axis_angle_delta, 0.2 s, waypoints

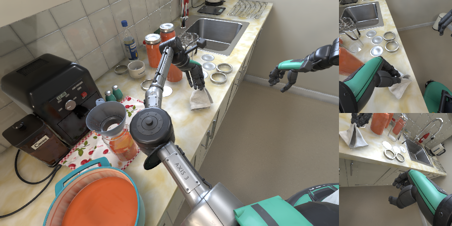R 500 -203 105, -1 0 -100, 98 21 -1, 33, tips 15 23 125, 21 70 126, 4 70 125, -13 71 122, -28 73 109. L 604 87 103, -48 -21 -85, -74 62 27, 0, tips 16 -39 126, 22 -53 126, 3 -48 126, -13 -47 122, -28 -50 110. Camera 99 322 576, 64 -11 -76, -25 -97 -7

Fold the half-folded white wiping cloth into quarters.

right position: 0.0 0.1 0.0; gripper: 3.3; thumb: 0.0 0.0 0.0; index: 0.0 0.0 0.0; middle: 0.0 0.0 0.0; ring: 0.1 0.0 0.0; little: 0.0 0.0 0.0
left position: -0.2 2.8 0.0; rotation: -0.95 0.25 0.17 5.5; thumb: 0.1 -2.1 -0.7; index: -0.1 1.2 -0.5; middle: 0.1 0.5 -0.2; ring: 0.0 0.0 0.0; little: 0.0 0.0 0.0
